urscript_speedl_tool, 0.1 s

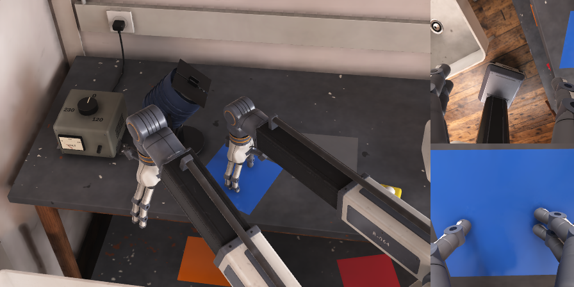R -6 1437 1232, -1 100 -1, -50 -1 -87, 82, tips 0 -50 145, 12 49 147, -12 49 147. L -194 1194 960, 0 100 0, 63 0 78, 126, tips 0 75 145, 12 -74 147, -12 -74 147. Camera 1453, -4 73 69, 100 6 0

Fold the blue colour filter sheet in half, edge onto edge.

speedl(in_tool([0.020, 0.063, 0.003, -0.05, -0.02, -0.46]), a=5) # right
rq_move(85) # right
set_thumb([0.000, 0.000, 0.000]) # right
set_index([0.000, 0.000, 0.000]) # right
set_middle([0.000, 0.000, 0.000]) # right
speedl(in_tool([0.000, 0.000, 0.000, 0.00, 0.00, 0.00]), a=5) # left
rq_move(0) # left
set_thumb([0.000, 0.000, 0.000]) # left
set_index([0.000, 0.000, 0.000]) # left
set_middle([0.000, 0.000, 0.000]) # left
